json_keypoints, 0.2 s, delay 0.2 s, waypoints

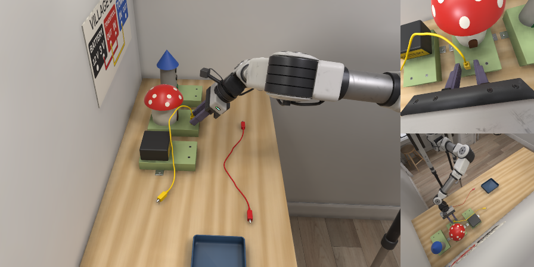R 828 -206 55, 68 6 -73, 11 -99 1, 30. Base. Camera 654 736 763, 13 -77 -63, -99 -16 0
{"arm": {"points": [746.9, -213.1, 142.8, 825.5, -180.8, 54.5, 830.9, -230.3, 55.2]}, "base": [0.0, 0.0, 0.000]}

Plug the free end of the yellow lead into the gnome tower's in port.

{"arm": {"points": [736.9, -213.9, 157.4, 815.0, -181.7, 68.6, 820.4, -231.2, 69.3]}, "base": [0.3, 0.6, 0.000]}
